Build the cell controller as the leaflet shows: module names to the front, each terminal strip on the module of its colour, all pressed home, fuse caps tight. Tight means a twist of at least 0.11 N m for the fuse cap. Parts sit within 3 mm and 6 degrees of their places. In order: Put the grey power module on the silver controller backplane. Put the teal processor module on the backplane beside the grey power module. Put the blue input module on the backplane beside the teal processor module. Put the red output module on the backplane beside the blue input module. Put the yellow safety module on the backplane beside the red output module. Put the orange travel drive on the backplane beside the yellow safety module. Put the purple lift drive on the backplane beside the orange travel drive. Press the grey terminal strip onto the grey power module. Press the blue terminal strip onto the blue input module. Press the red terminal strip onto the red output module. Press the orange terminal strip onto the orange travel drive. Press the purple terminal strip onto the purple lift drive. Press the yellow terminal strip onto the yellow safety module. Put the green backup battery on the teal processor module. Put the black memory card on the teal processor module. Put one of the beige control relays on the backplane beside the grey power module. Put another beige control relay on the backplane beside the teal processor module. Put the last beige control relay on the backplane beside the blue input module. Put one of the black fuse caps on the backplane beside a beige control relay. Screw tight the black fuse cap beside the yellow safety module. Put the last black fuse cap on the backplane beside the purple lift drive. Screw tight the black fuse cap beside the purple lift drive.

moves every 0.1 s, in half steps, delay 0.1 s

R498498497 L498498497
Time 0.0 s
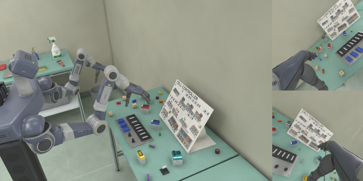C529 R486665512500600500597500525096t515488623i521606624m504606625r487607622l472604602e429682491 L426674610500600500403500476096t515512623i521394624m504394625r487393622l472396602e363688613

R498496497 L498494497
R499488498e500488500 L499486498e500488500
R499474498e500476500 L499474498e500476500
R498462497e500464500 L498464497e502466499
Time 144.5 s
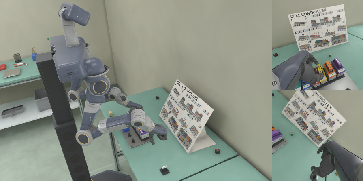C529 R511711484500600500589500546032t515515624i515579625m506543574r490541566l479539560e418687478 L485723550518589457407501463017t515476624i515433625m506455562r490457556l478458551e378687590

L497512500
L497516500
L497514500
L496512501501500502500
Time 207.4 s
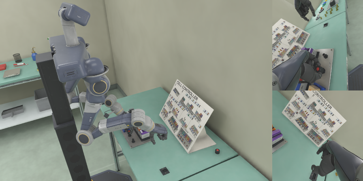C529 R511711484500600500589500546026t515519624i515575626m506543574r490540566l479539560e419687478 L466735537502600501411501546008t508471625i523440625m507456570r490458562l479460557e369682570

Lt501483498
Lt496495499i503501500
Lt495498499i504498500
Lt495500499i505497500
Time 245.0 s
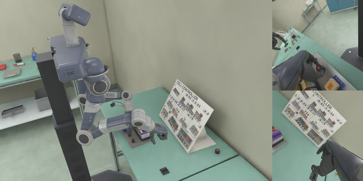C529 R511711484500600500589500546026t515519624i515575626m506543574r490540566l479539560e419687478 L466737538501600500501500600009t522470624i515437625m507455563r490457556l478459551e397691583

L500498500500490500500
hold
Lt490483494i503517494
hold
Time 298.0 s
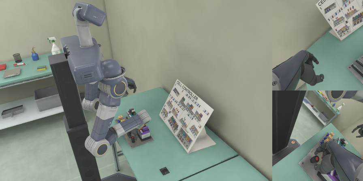C529 R472735522500600500439500580011t502529625i529565626m507545569r490541562l478540556e436682452 L470710622500600500405500469024t515481624i515427625m507457574r490460566l479461559e410688555

Rt501510499i499491498
Rt507511499i494489498
Rt509511499i494489498
Rt510507500i496493498
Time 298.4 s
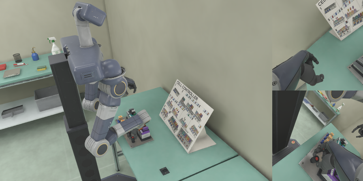C529 R472735522500600500439500580001t502536624i528558625m507545569r490541562l478540556e436682452 L470710622500600500405500469024t515481624i515427625m507457574r490460566l479461559e410688555

Rt510506499i495494497
Rt511506499
Rt511507498i494493497
Rt512508497i494493497
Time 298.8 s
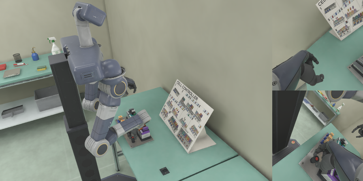C529 R472735522500600500439500580005t505533625i525561625m507545569r490541562l478540556e436682452 L470710622500600500405500469024t515481624i515427625m507457574r490460566l479461559e410688555

Rt512509497i493492497
Rt511511497i494491497
Rt509512497
Rt507512496i499489497
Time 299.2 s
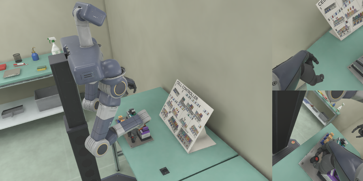C529 R472735523500600500439500580010t514530625i516564626m507545569r490541562l478540556e436683452 L470710622500600500405500469024t515481624i515427625m507457574r490460566l479461559e410688555

Rt503498499i499502500
Rt502495500i499505500
Rt500496500
R499500498t493498500i506502500
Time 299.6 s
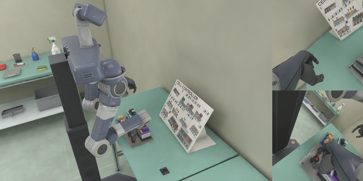C529 R472735522500600500439500580014t517527624i515568626m507545569r490541562l478540556e436683452 L470710622500600500405500469024t515481624i515427625m507457574r490460566l479461559e410688555

Rt486502500i512498500
Rt484506500i515494500
Rt489508500i510492500
Rt498509500i502491499
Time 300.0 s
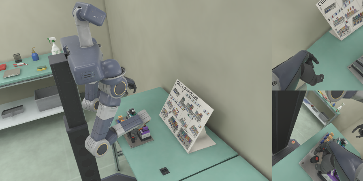C529 R472735522500600500439500580011t501529625i529565626m507545569r490541562l478540556e436682452 L470710622500600500405500469024t515481624i515427625m507457574r490460566l479461559e410688555

Rt506511499i495489498
Rt509512499i493489497
Rt510507499i495493497
Ri496493497
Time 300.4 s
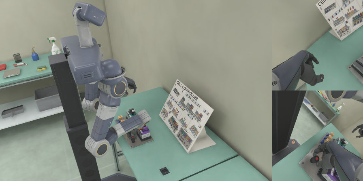C529 R472735522500600500439500580001t502536625i527559625m507545569r490541562l478540556e436682452 L470710622500600500405500469024t515481624i515427625m507457574r490460566l479461559e410688555

Rt510506499i496493497
Rt510507498
Rt510507498i495493497
Rt511508498i495492497
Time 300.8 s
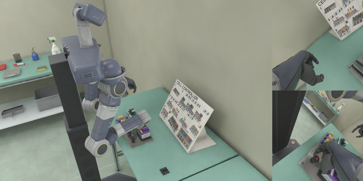C529 R472736522500600500439500580005t505533625i526561625m507545569r490541562l478540556e436683452 L470710622500600500405500469024t515481624i515427625m507457574r490460566l479461559e410688555

Ri494492497
Rt509510497
Rt508510497
Rt501499499i499501499
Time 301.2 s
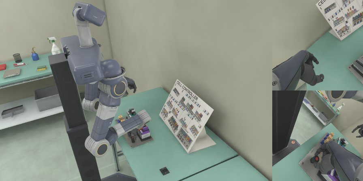C529 R472736522500600500439500580009t510530625i520564626m507545569r490541562l478540556e436683452 L470710622500600500405500469024t515481624i515427625m507457574r490460566l479461559e410688555

Rt499496500i501504500
Ri501504500
Rt496498500i504502500
Rt493502500i507499500
